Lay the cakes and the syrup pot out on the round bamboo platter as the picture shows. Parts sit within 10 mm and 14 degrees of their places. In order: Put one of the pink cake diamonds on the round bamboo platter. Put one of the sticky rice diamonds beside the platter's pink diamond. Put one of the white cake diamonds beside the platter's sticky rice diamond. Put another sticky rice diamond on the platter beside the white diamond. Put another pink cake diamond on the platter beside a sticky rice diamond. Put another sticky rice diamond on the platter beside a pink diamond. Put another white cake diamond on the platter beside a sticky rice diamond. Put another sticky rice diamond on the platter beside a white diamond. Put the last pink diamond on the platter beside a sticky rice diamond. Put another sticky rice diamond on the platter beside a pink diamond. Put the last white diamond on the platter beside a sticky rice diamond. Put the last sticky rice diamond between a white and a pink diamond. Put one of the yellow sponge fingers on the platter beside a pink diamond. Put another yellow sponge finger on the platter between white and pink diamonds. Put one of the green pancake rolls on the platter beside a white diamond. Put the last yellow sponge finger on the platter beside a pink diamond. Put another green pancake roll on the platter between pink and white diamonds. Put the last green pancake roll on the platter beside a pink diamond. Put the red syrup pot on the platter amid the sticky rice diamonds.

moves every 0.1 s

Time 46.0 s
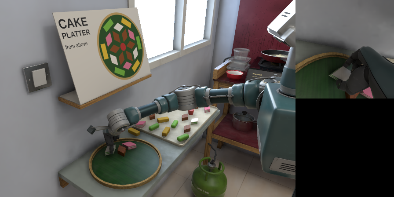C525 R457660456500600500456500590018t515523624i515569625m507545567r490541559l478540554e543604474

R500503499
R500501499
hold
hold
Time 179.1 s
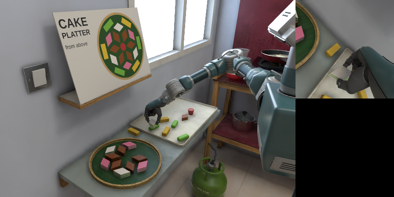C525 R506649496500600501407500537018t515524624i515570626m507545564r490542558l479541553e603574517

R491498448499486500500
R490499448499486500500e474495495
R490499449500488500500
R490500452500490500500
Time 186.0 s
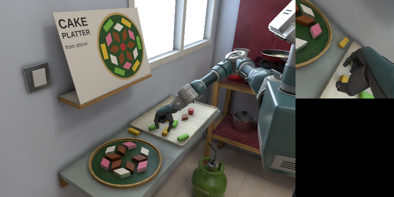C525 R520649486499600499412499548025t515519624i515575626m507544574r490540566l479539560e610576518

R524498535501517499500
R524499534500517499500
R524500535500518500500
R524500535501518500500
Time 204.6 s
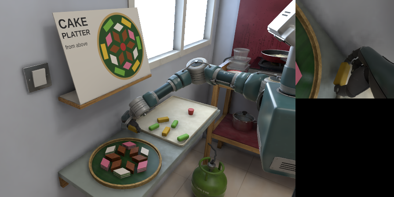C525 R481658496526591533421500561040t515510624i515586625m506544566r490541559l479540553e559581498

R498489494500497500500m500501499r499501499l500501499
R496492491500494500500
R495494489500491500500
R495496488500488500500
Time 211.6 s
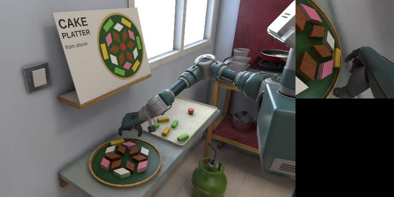C525 R481651473492593537400492499049t515503625i515591625m506544574r490540566l479539560e569578505

R514497502498519503500
R514499501498519503500
R513499501497519503500
R513498503497519503500
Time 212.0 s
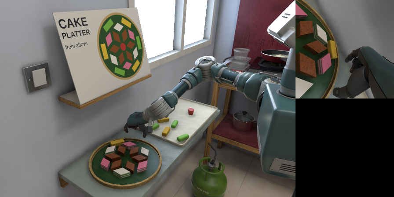C525 R487651474497594534405487528049t515503625i515591625m506544574r490540566l479539560e569580505

R513499504497519503500
R513499504497519503500
R512499504497519503500
R512499503497519503500
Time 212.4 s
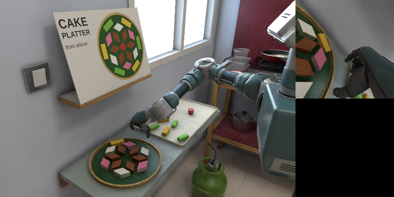C525 R491650476501595530415485551049t515503625i515591625m506544574r490540566l479539560e569582505

R512499504497519503500
R512499505497519503500
R512499506497519502500
R512499506498519502500
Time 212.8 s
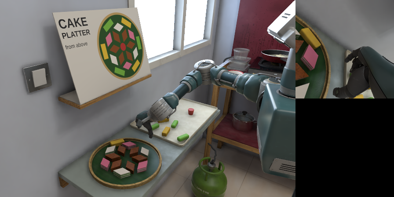C525 R496650478504597524434485573049t515503625i515591625m506544574r490540566l479539560e569584505

R512499505498519503500
R512499505497519503500
R512498507497519503500
R513499507497519503500
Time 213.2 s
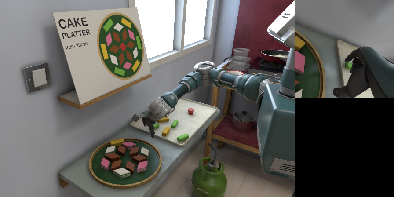C525 R502650482506598517461487591049t515503625i515591625m506544574r490540566l479539560e569586505

R513499507497520503500e501494501
R513499508497519503500e501490501
R512498508497519503500e502487502
R514499509497519503500e504486503
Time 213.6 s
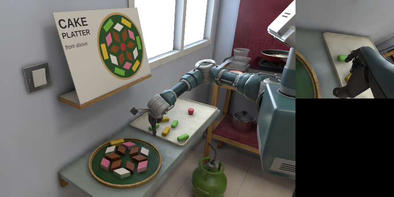C525 R507650485505599510490490599049t515503625i515591625m506544574r490540566l479539560e570583506

R514498510497519503500e504488503
R515499511497519503500
R516500511497519503500
R517500511497518503500
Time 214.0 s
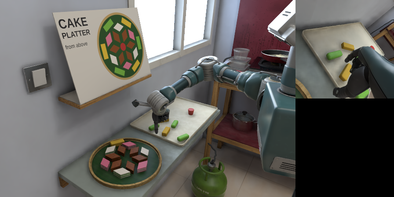C525 R513650490503600504519495598049t515503625i515591625m506544574r490540566l479539560e573581508

R518500511497516502500
R518501511498513502500
R519503512499508501500
R518504512
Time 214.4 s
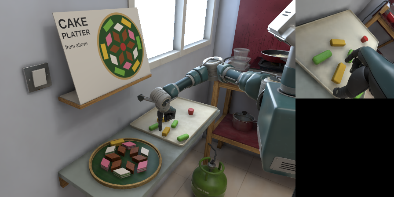C525 R520650496500600501537499593049t515503625i515591625m506544574r490540566l479539560e580582511

R513504508500501500500
R507504503
R503503500
hold
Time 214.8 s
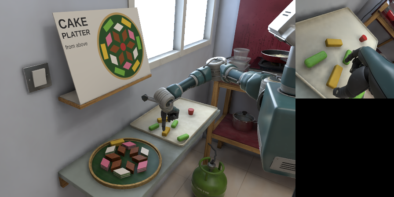C525 R524652499500600501538500592049t515503625i515591625m506544574r490540566l479539560e584582513

hold
hold
R500501499t500499500i499501500
R499503499
R498506499i500501500
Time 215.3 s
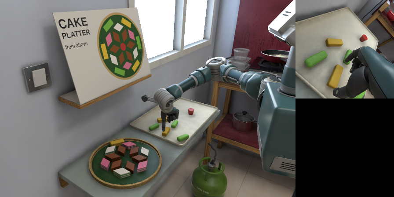C525 R524653499500600501538500592050t515502625i515591625m506544574r490540566l479539560e584583512

R498508499e493491498
R500511499e494492498
R501512499500500500500
R501513499
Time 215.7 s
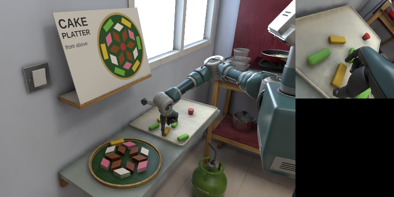C525 R523657499500600501538499592050t515502625i515592625m506544574r490540566l479539560e582581512

R500511499
R500507499
R500503499
hold
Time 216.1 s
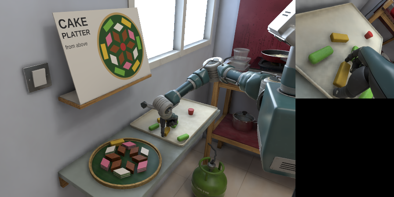C525 R523661499500600500538500593050t515502625i515592625m506544574r490540566l479539560e581583511

R501500499
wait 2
Rt500504500i500496500
hold
Rt500504500i500495500
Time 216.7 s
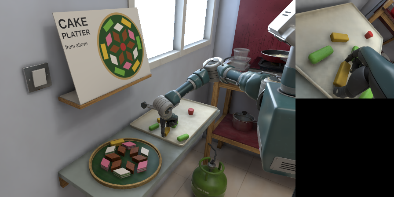C525 R523662499500600500538500593045t515506625i515587625m506544574r490540566l479539560e581583511

Rt500504500i500495500
Rt500504500
Rt501500500i500499500
Rt500504500i500495500m500500499r500500499l500500499
Rt500506500i500493500m500500497r500500497l501500497
Rt500507500
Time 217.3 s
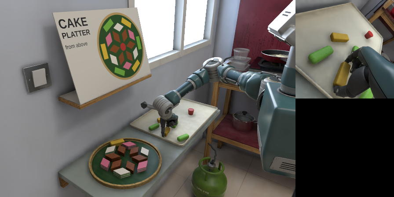C525 R523662499500600500538500593042t515507624i515585625m506544573r490540565l479539558e581583511

Rt500508500i500493500m500500497r500500497l501501497
Ri501493500m500500497r500500497
Rm500500497l500500498
Rm500500497r500500497l500500498
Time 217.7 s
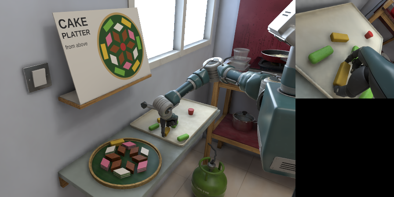C525 R523662499500600500538500593041t515508625i515584626m506544569r490540561l479540555e581583511

R500498499
R501495499m500500497r500501498l500501498
R501490499
R501484499
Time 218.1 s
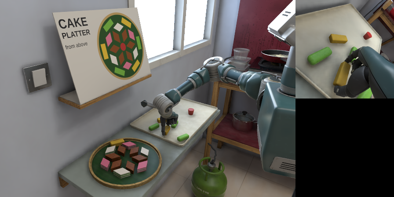C525 R523660499500600500538499592041t515508625i515584626m506544566r490541559l479540553e581582512

R499481497m500501499r500501499l500501499
R497483495
R493487490500498500500
R487490483500496500500
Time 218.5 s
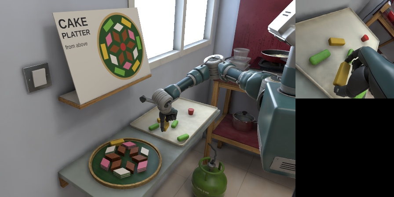C525 R521652496500600500536500593041t515508625i515584626m506545565r490541558l478541552e581580511

R481492477500493500500
R476494472500490500500
R474495469500487500500
R473497467500484500500
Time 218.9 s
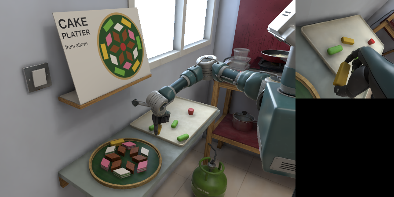C525 R512650486500600500523500597041t515508625i515584626m506545565r490541558l478541552e571579506

R474499468500483500500
R476501470500483500500e478497485
R477501471500482501500
R478499471500482501500
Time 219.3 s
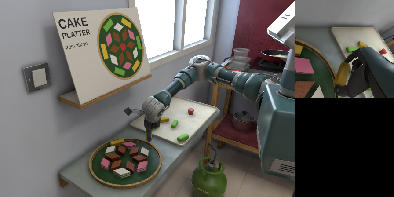C525 R500651471500600500494500600041t515508625i515584626m506545565r490541558l478541552e561578500

R479498472500483500500
R479499473500483500500
R479499474500482500500
R480499473500482501500
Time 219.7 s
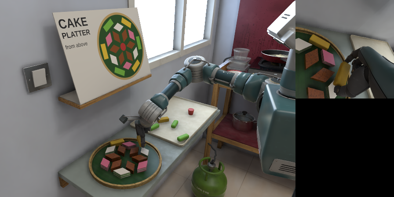C525 R491650459501600501468500595041t515508625i515584626m506545565r490541558l478541552e554577494

R480500472499483501500
R480499472499483501500
R478499471500482500500
R476499471500482500500
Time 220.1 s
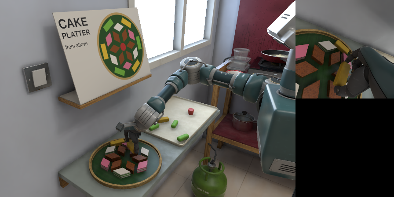C525 R482650447501600500444500583041t515508625i515584626m506545565r490541558l478541552e549577488

R475500469500482501500t502507500r500501499
R474499467500483501500
R473500465500483501500
R471502464499484500500
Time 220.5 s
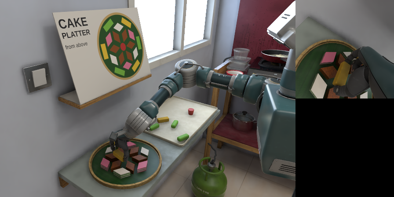C525 R472650435500600500427500569041t516508625i515584626m506545565r490542557l478541552e542577479

R473502466499487500500
R477501470500491501500
R483503476500495501500
R488506481500498501500
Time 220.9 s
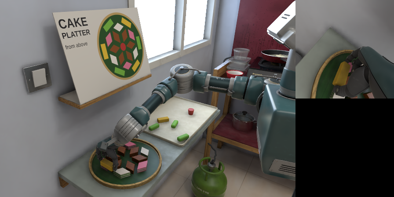C525 R461652421501600500418501557041t516508625i515584626m506545565r490542557l478541552e536580468

R492507487t499507500
R496506493
R499504497
hold
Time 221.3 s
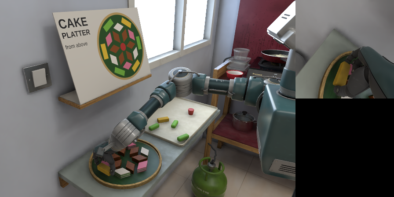C525 R459654418500600500418500557041t515508625i515584626m506545565r490542557l478541552e535582464

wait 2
R501500500
R501502500
R501504500
R501506500
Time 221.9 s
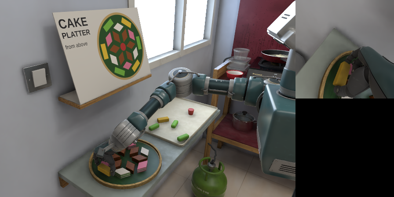C525 R460655419500600500418500557041t515508625i515584626m506545565r490542557l478541552e535582464

R501508500
R502510499500499500500
R502509498
R501507499
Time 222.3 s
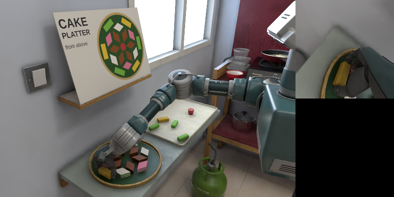C525 R460659419500600500417500556041t515508625i515584626m506545565r490542557l478541552e535585464

R501504499
R501502498
R501501498
hold
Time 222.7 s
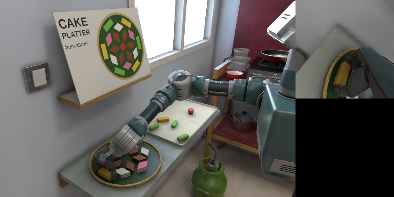C525 R460661418500600500417500556041t515508625i515584626m506545565r490542557l478541552e535585464

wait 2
Rt500504500i500496500
Rt501500500i500499500
Rt500499500i500501500
Rt500498500i500502500
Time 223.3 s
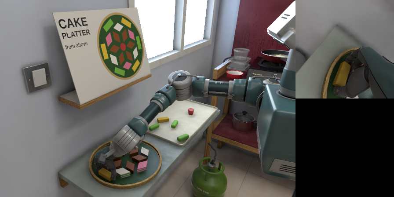C525 R460661418500600500417500556043t515507625i515585626m506545565r490542557l478541552e535585464

Rt500498500i500502500
Rt500497500i500503500
Ri500504500
Rm500499505r500499502l501498503
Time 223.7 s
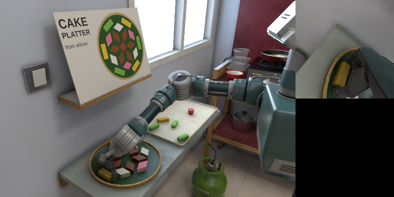C525 R460661418500600500417500556048t515504625i515589626m506545565r490542557l478541552e535585464

Rm500500506r500498506
Rt500499500m500500506l500499505
Rm500500505r500500504l500499504
Rr500500503l500500504
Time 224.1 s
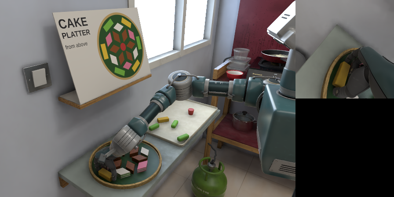C525 R460661418500600500417500556049t515503625i515590626m506544573r490541563l479539558e535585464

Rl500500502
R500498499m500500501r500500502
R500496499l500500501
R500490499
R500485499
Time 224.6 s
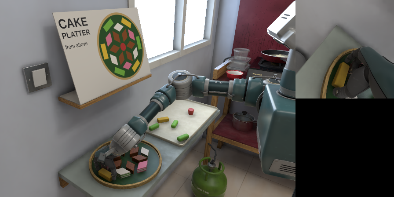C525 R460659418500600500417500556049t515503625i515590626m506544574r490540566l479539560e535584464

R502482502
R505483506
R508486513500503501500
R512488519500507501500
